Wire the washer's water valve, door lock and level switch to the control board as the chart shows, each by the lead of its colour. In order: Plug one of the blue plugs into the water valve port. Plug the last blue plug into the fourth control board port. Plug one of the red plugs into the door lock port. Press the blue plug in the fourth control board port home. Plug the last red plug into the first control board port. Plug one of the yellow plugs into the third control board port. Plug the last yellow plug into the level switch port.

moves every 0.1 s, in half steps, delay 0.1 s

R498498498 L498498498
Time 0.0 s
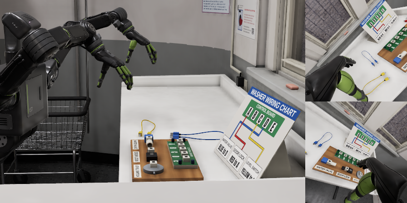C513 R463585694500600500599500484096t515488623i521606624m504606625r487607622l472604602e411541625 L485575784500600500401500516096t515512623i521394624m504394625r487393622l472396602e401547830

Lm500502500
Li498500500m500519499r500511501l500502501
L496496498i496500500m500544485r500542494l502524507
Li495500500m502554462r502563467l506554496
Lm502540457r503550448l507560468
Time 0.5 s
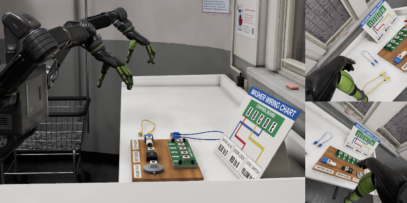C513 R463585694500600500599500484096t515488623i521606624m504606625r487607622l472604602e411541625 L485575784500600500401500516086t515512623i518395624m504429617r487424620l473412608e401547830

Li498500500m502517470l505537455
Ll501510466
Lm500501494l500500486
Lm500500495r500499495l500499494
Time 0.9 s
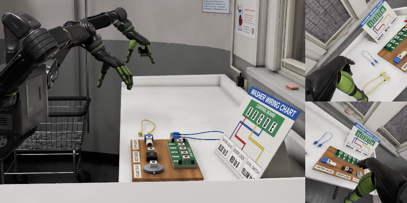C513 R463585694500600500599500484096t515488623i521606624m504606625r487607622l472604602e411541625 L484575784500600500401500516072t515512623i515395624m506457578r490461571l478462564e401547830

R496494498 L498492498
R496482498e500484500 L498480498r500500498e500484500
R498464498e500466500 L498466498r500500499e500468500
R498450498e500456502 L498452498e500456500
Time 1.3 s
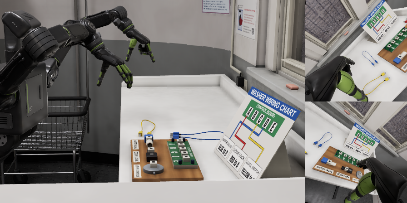C513 R463583694500600500599500485096t515488623i521606624m504606625r487607622l472604602e411540625 L485572784500600500401500516072t515512623i515394624m506457574r490460567l479461560e401546830

R498448498e500454502 L496446498e500454498
R498448498e500454502 L496446498e500454498
R496452498e500456502 L496452498e500456500
R496456498e500458500 L498456498e500458500
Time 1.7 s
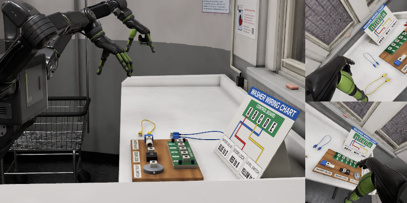C513 R463572694500600500599500484096t515488623i521606624m504606625r487607622l472604602e411530625 L485561784500600500401500516072t515512623i515394624m506457574r490460566l479461560e401536829

R498458498e500458500 L498456498e500458500
R498460498e502458500 L498458498e500460500
R496460498e502460500 L496460498e500460502
R496468498e504462498 L496468498e500464504
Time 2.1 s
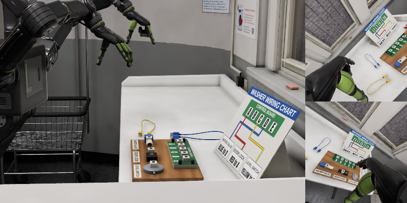C513 R463563694500600500599500484096t515488623i521606624m504606625r487607622l472604602e411521625 L485552784500600500401500516072t515512623i515394624m506457574r490460566l479461560e401527829

hold
R498496498
hold
hold
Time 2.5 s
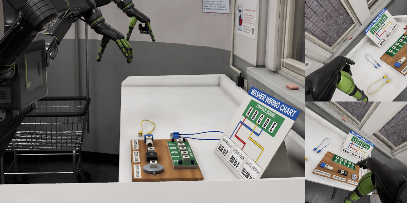C513 R463561694500600500599500484096t515488623i521606624m504606625r487607622l472604602e411516625 L485550784499600500401500516072t515512623i515394624m506457574r490460566l479461560e401522830

hold
hold
B502504497
B507514491
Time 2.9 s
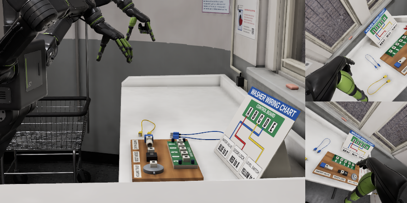C513 R463560694500600500599500484096t515488623i521606624m504606625r487607622l472604602e411516625 L485550784500600500401500516072t515512623i515394624m506457574r490460566l479461560e401522830

L500498500 B514525483
B520535475
B525543469
B528549466
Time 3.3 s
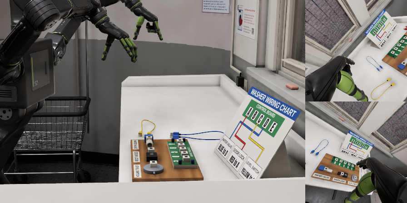C513 R469560697500600500598500479096t515488623i521606624m504606625r487607622l472604602e414516631 L496549786500600500402500521072t515512623i515394624m506457574r490460566l479461560e413522836

B529552464
B530553463
B529551464
B526545468
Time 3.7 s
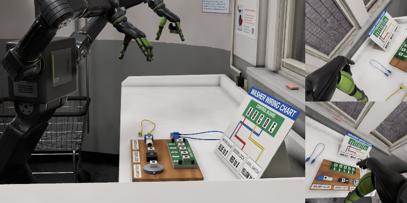C513 R484560706500600500595500468096t515488623i521606624m504606625r487607622l472604602e420516645 L520550791499600500405500532072t515512623i515394624m506457574r490460566l479461560e441522849

B521538473
B516530479
B510519487
B504508495
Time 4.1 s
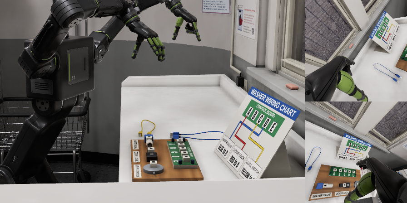C513 R494560710500600500592500461096t515488623i521606624m504606625r487607622l472604602e426516655 L537550792499600500408499539072t515512623i515394624m506457574r490460566l479461560e464522857

hold
hold
hold
hold
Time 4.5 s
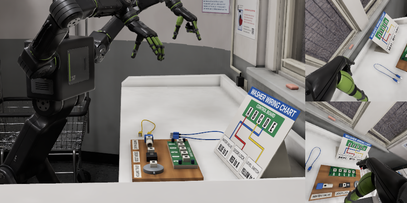C513 R493560710500600500592500461096t515488623i521606624m504606625r487607622l472604602e426516656 L536549791500600500408500539072t515512623i515394624m506457574r490460566l479461560e467522858

hold
hold
hold
hold
